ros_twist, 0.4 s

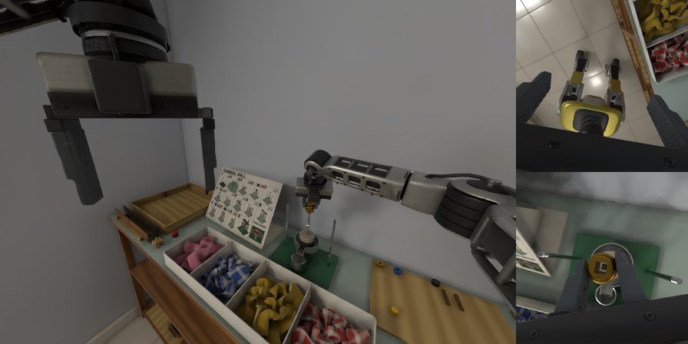R 615 -378 1086, 43 -25 -87, -51 -86 0, 30. L 340 31 1315, 0 0 -100, 0 -100 0, 110. Base. Camera 129 -28 1389, 91 -28 -30, -29 -96 0

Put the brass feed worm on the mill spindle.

right_twist: {linear: {x: 0.000, y: -0.002, z: -0.035}, angular: {x: 0.00, y: 0.00, z: 0.00}}
right_gripper: {position: 0.000}
left_twist: {linear: {x: 0.000, y: 0.000, z: 0.000}, angular: {x: 0.00, y: 0.00, z: 0.00}}
left_gripper: {position: 0.110}
cmd_vel: {linear: {x: 0.000, y: 0.000}, angular: {z: 0.000}}
